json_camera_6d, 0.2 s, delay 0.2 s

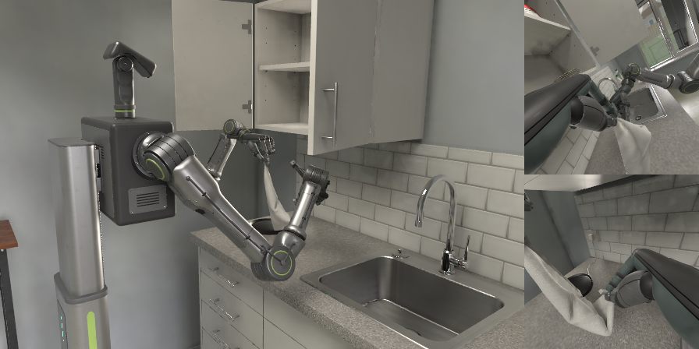R 144 102 1604, -44 62 65, 65 -27 71, 0, tips 15 47 149, 19 64 150, 8 53 80, -12 50 72, -25 48 65. L 17 -44 1662, 34 91 -24, -66 41 63, 0, tips 12 -48 149, 20 -62 150, 8 -53 74, -12 -51 67, -26 -49 61. Camera 1530, 0 -98 -20
{"right": {"position": [0.144, 0.102, 1.604], "rotation": [-0.611, -0.739, 0.283, 0.655, -0.271, 0.706], "gripper": 0.000, "thumb": [0.015, 0.047, 0.149], "index": [0.019, 0.064, 0.150], "middle": [0.008, 0.053, 0.080], "ring": [-0.012, 0.050, 0.072], "little": [-0.025, 0.048, 0.065]}, "left": {"position": [0.017, -0.044, 1.662], "rotation": [-0.669, 0.054, -0.741, -0.662, 0.409, 0.628], "gripper": 0.000, "thumb": [0.012, -0.048, 0.149], "index": [0.020, -0.062, 0.150], "middle": [0.008, -0.053, 0.074], "ring": [-0.012, -0.051, 0.067], "little": [-0.026, -0.049, 0.061]}}

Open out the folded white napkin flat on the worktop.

{"right": {"position": [0.144, 0.102, 1.604], "rotation": [-0.611, -0.739, 0.283, 0.655, -0.271, 0.706], "gripper": 0.000, "thumb": [0.018, 0.042, 0.149], "index": [0.019, 0.070, 0.150], "middle": [0.007, 0.052, 0.084], "ring": [-0.012, 0.050, 0.074], "little": [-0.025, 0.048, 0.067]}, "left": {"position": [0.016, -0.054, 1.661], "rotation": [-0.729, 0.148, -0.668, -0.583, 0.377, 0.719], "gripper": 0.000, "thumb": [0.019, -0.065, 0.144], "index": [0.022, -0.049, 0.145], "middle": [0.008, -0.053, 0.075], "ring": [-0.012, -0.051, 0.067], "little": [-0.025, -0.049, 0.061]}}
